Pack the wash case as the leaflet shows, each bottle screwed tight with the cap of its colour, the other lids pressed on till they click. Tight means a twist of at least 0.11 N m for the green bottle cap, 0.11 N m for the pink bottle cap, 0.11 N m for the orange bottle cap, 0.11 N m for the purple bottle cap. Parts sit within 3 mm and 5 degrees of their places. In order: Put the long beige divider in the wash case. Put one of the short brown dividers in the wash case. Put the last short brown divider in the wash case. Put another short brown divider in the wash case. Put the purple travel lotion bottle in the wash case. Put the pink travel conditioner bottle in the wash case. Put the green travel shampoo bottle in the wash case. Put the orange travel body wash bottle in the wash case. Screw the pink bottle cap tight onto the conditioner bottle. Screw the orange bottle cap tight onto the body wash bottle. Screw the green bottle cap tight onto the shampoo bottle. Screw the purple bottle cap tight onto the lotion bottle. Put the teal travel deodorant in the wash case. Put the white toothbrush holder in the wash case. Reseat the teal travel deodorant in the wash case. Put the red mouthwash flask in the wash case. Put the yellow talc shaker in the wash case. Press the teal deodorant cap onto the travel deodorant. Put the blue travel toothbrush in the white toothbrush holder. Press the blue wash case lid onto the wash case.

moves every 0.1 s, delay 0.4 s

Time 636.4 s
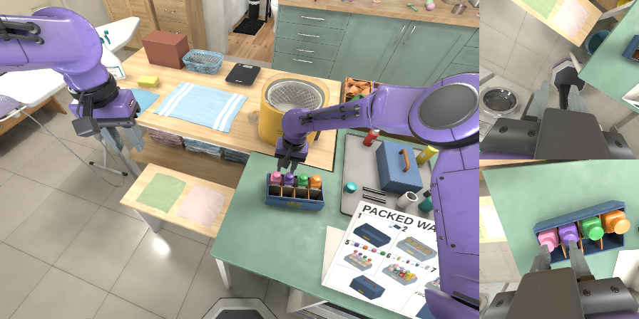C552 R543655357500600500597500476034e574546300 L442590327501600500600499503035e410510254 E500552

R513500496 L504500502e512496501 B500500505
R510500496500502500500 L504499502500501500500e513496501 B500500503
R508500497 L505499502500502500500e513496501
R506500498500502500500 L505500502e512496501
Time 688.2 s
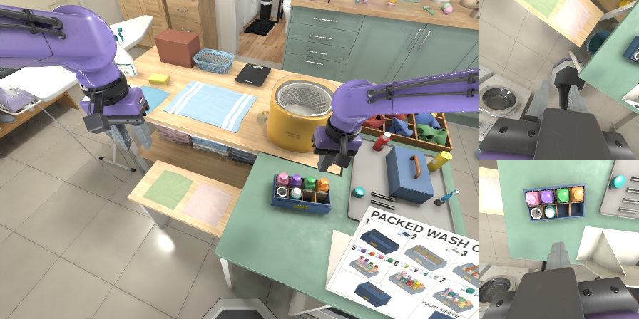C552 R557617333500600500600500493000e591518272 L445591329501600500600499500035e422506254 E500552

R493464493500497500500
R494473495
R497483497
R498492499499499500500
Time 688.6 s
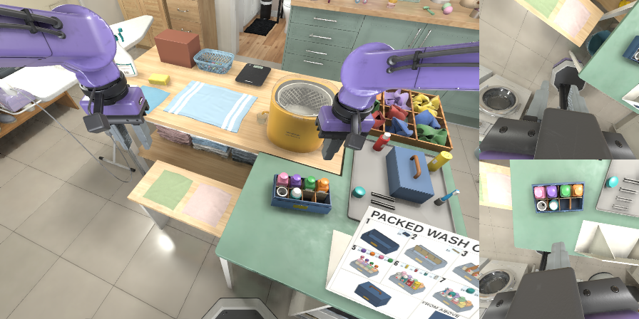C552 R554601330500600500600500497000e592514264 L445591329501600500600499500035e422506254 E500552

hold
hold
hold
R500500499
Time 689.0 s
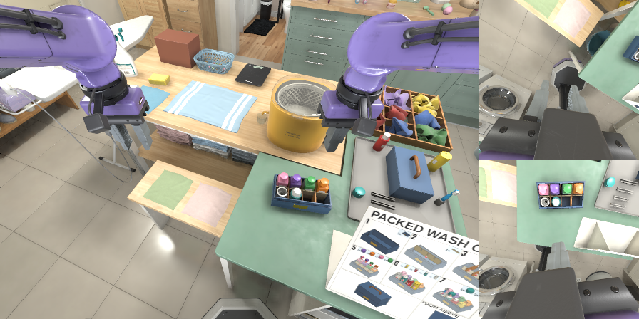C552 R553592329500600501600500499000e592511259 L445591329501600500600499500035e422506254 E500552

B500500499
B500500496
B500500492
B500500487
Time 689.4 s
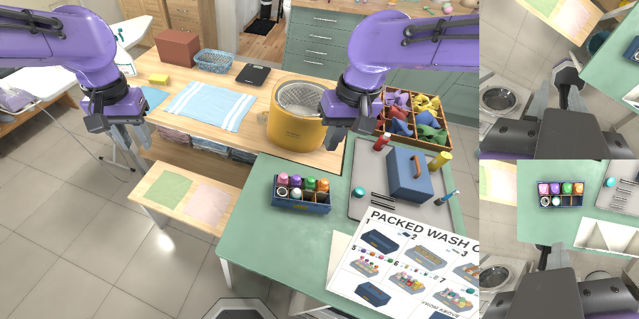C552 R552592329500600500600500500000e592511259 L445591329501600500600499500035e422506254 E500552

B500500482
B500500477
R501500500 B500500473
L501500500 B500500470
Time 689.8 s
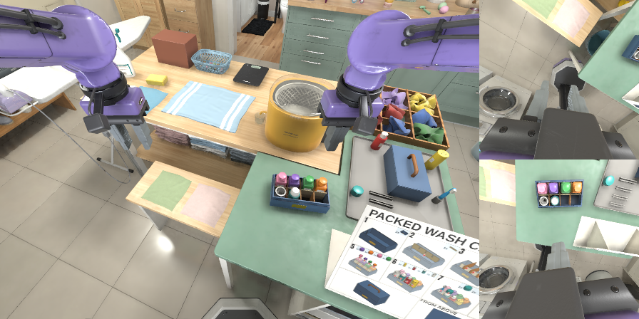C552 R553591329500600500600500500000e592511259 L445591329501600500600499500035e422506254 E500552

B500500466
B500500461
R501500499 B500500457
L501499500 B500500453
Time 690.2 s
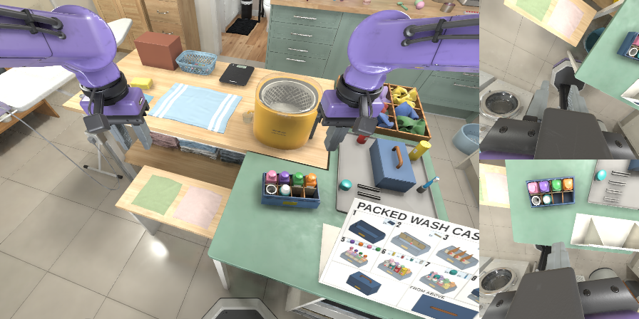C552 R553591329500600500600500500000e591511260 L445591329501600500600499500035e422506253 E500552

B500500450
B500500446
R500500500500501500500 B500500442
B500500439
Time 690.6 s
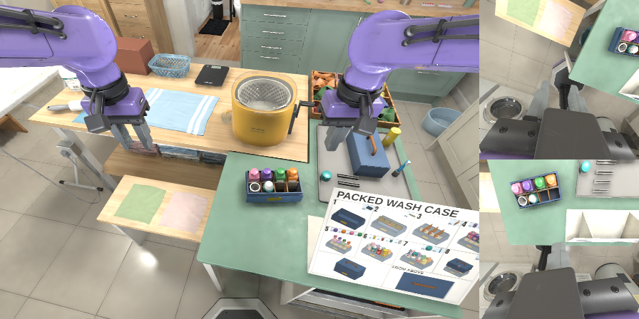C552 R553592329500600500600500500000e591511260 L445591329501600500600499500035e422506253 E500552

B500500436
B500500433
R501500499 L501500500 B500500429
B500500427
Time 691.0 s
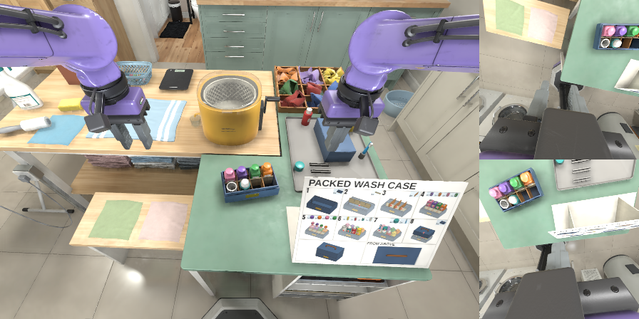C552 R553592329500600500600500499000e591511261 L446591329501600500600499500035e421506252 E500552

B500500425
B500500423
B500500420
B500500418
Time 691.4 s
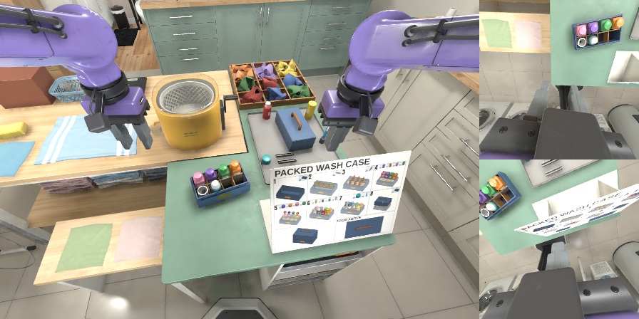C552 R553592329500600500600500499000e591511261 L446591329501600500600499500035e421506252 E500552

B500500416
B500500415
B500500413
B500500412
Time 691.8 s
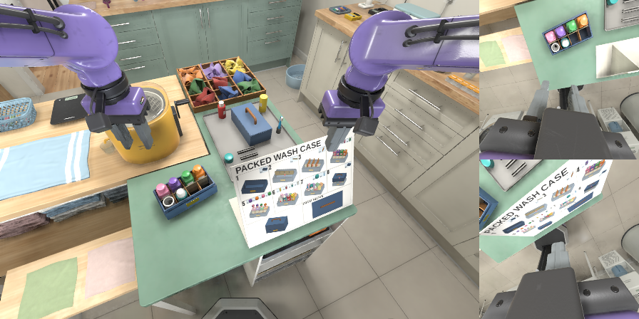C552 R553592328500600500600500499000e591511261 L446591329501600500600499500035e421506252 E500552

B500500411
B500500411
B500500410
B500500410
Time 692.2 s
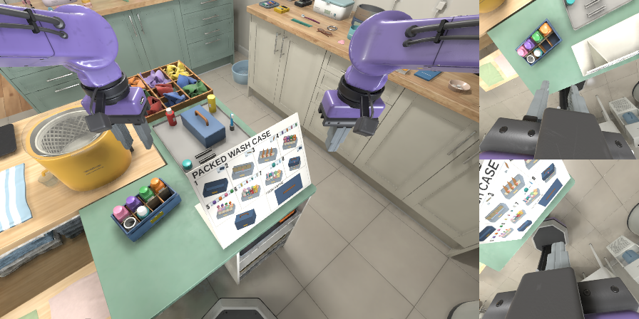C552 R553592328500600500600500499000e591511262 L446591329501600500600499500035e421506251 E500552

B500500410
B500500410
B500500411
B500500412
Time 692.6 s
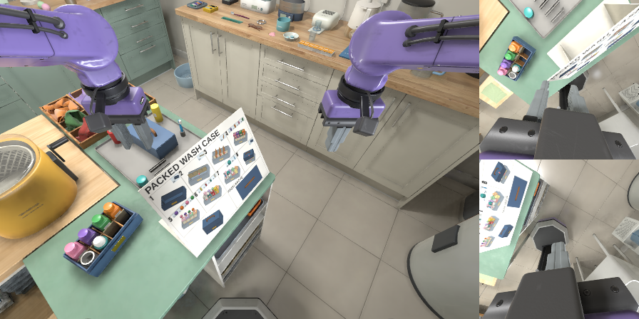C552 R553592328500600500600500499000e591511262 L446591329501600500600499500035e421506251 E500552

B500500413
B500500413
B500500415
B500500417
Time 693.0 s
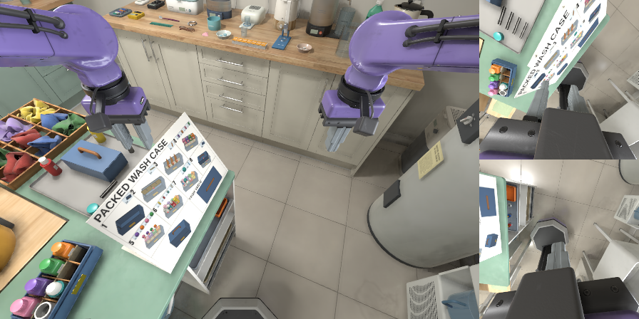C552 R553592328500600500600500499000e591511261 L446591329501600500600499500035e421506252 E500552

B500500418
B500500420
B500500423
B500500426
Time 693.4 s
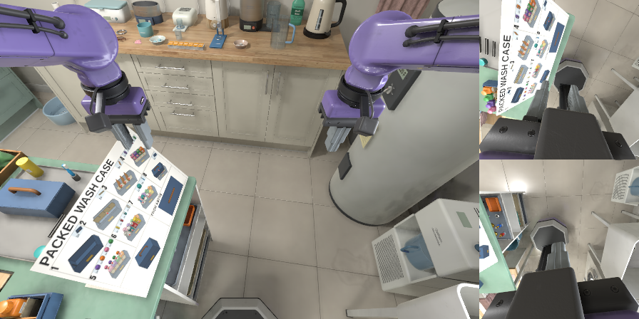C552 R553592328500600500600500499000e591511261 L446591329501600500600499500035e421506252 E500552

B500500428
B500500430
B500500433
B500500437
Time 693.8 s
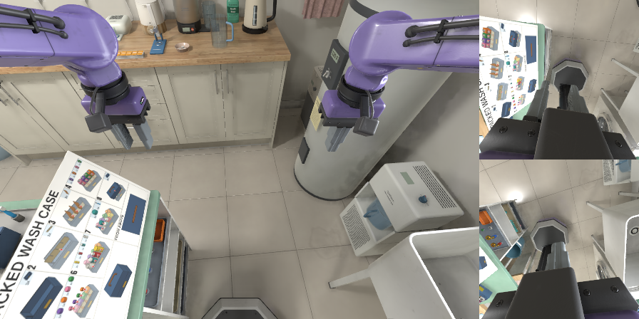C552 R553592328500600500600500499000e591511261 L446591329501600500600499500035e421506252 E500552

B500500441
B500500444
R499499500 B500500447
L499500499 B500500451
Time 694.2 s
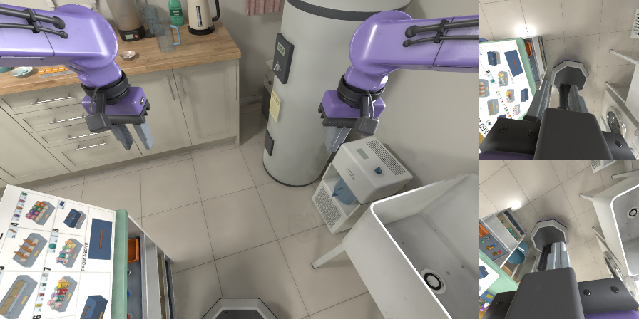C552 R553592328500600500600500499000e591511261 L446591329501600500600499500035e421506252 E500552

B500500455
B500500458
R499500500 L499500500 B500500462
B500500467
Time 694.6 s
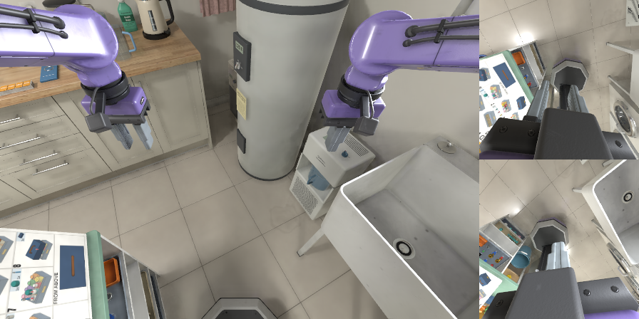C552 R553592329500600500600500499000e591511260 L446591329501600500600499500035e422506253 E500552

B500500472
B500500476
B500500479
B500500484
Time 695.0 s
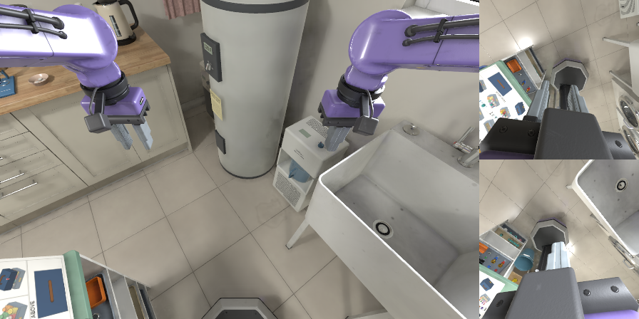C552 R553591329500600500600500499000e591511260 L445591329501600500600499500035e422506253 E500552

R499500500500499500500 L499500499 B500500489
B500500493
B501500498
B507500507
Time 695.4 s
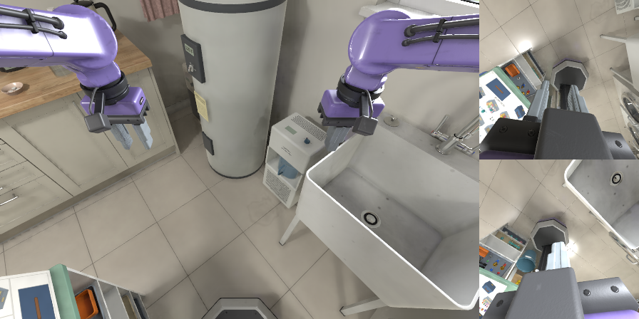C552 R553591329500600500600500499000e591511259 L445591329501600500600499500035e422506254 E500552

B517500518
B528501531
L498502505e495502501 B538502543
R498502506 B548502552
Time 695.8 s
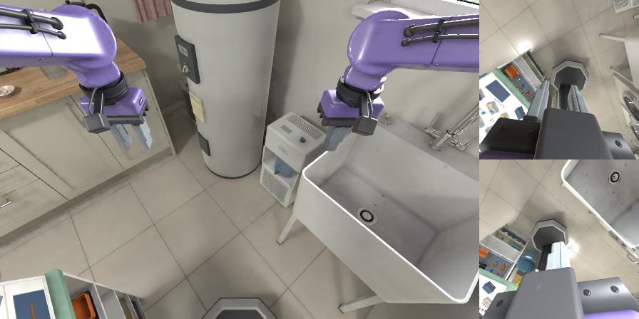C552 R553591329500600500600500500000e592511259 L445591329501600500600499500035e422506254 E500552

R497501504 B556503558
B562504565
R498500501 B566504570
B568504571
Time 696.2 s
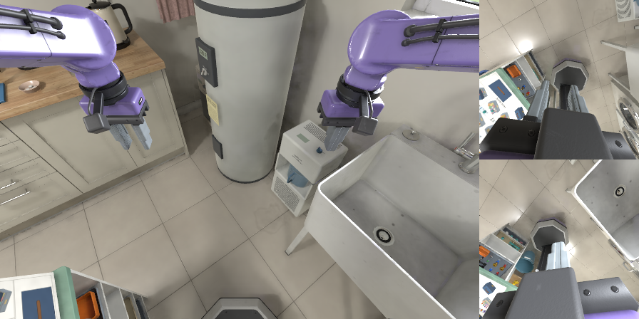C552 R552591329500600500600500500000e592511256 L445590329500600500600500500035e422506254 E500552

B568505572
B565505571
L498500499 B561504564
B555503557
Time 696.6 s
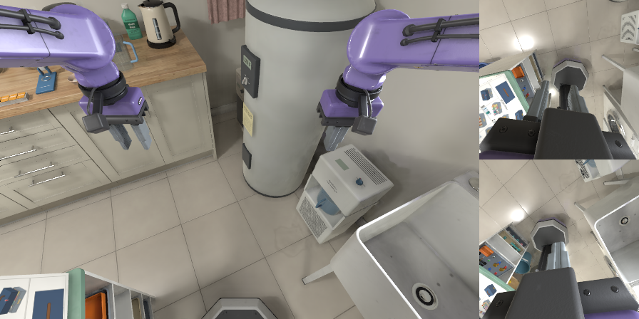C552 R552591329500600500600500500000e592511253 L445590329501600500600499500035e421506253 E500552

B548503550
B539502541
R501499497 B529501528
L501499497 B517501516
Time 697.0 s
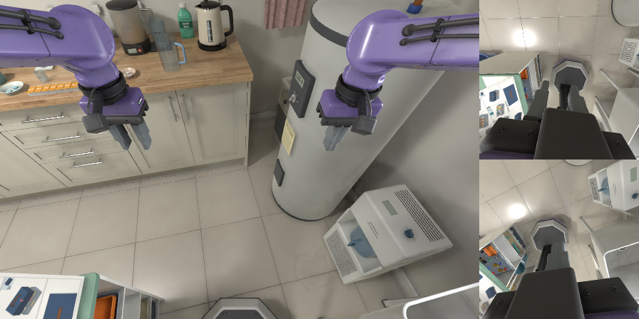C552 R552592329500600499600500500000e592511254 L445591329501600500600499500035e422506252 E500552

R502499496 L502498497e505498500 B507501507
R502498495 B508501502
B517501501
B529501500
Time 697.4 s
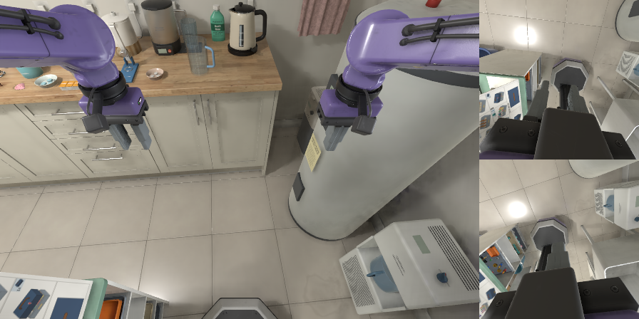C552 R552592329500600499600500500000e592511257 L445591328501600500600499500035e421506252 E500552

B540501498
B550500497
B557500496
B562500497
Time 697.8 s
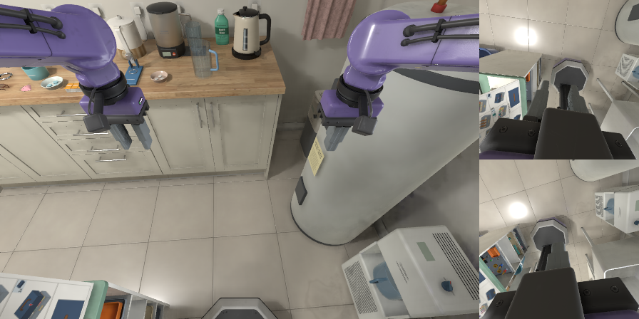C551 R552591330500600501600500500000e591512261 L445590330501600501600499500035e422506256 E500552

B566500498
B568500498
B567500498
B564500498
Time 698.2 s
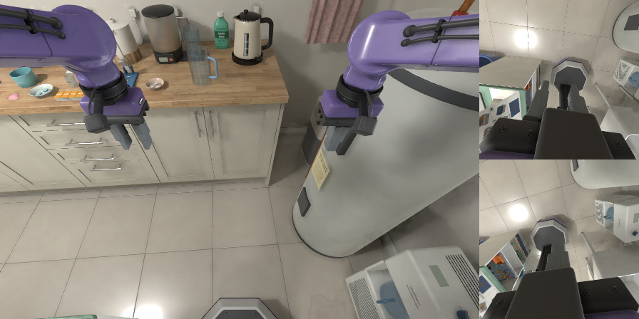C552 R553592329500600500600500500000e592511255 L445591329501600500600499500035e422506250 E500552

B559500498
B553500499
B544500499
B534500498
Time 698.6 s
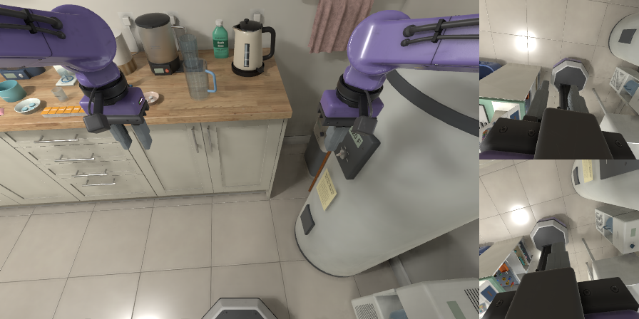C552 R553592329500600500600500500000e592511255 L445591329501600500600499500035e422506250 E500552

L500499497 B523499498
B512499499
B504499503
B503500509
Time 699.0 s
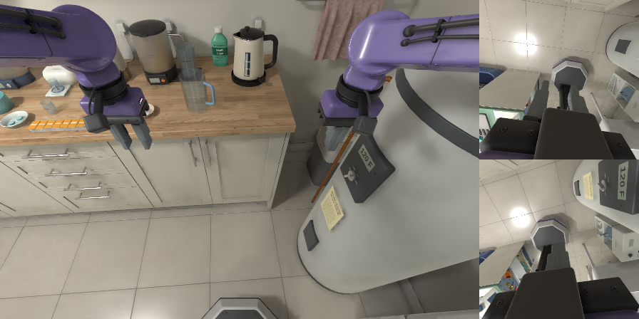C552 R552592329500600499600500500000e592511256 L445591329501600500600499500035e422506251 E500552

B507500516
B512500523
Le496502500 B516500528
L498502504 B520500534
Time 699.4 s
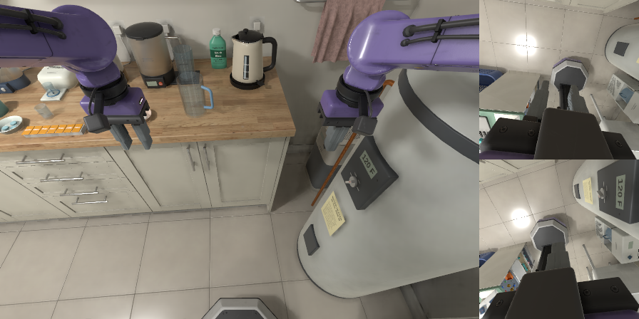C552 R552592329500600499600500500000e591511259 L445591329501600500600499500035e422506254 E500552

B523500540
R499499499 B527501546
B530501551
B533501556
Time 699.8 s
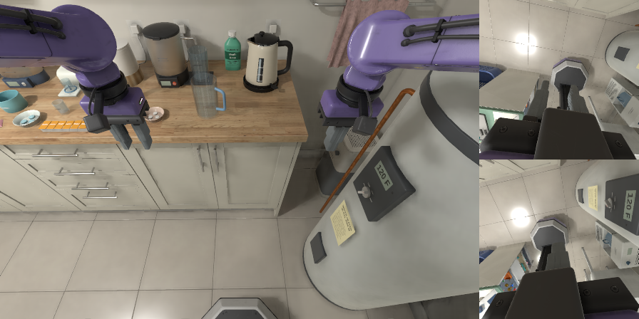C552 R553592329500600500600500500000e592511257 L445591329501600500600499500035e422506254 E500552

B536502561
R499501502 B539502567
B541502570
B543503574
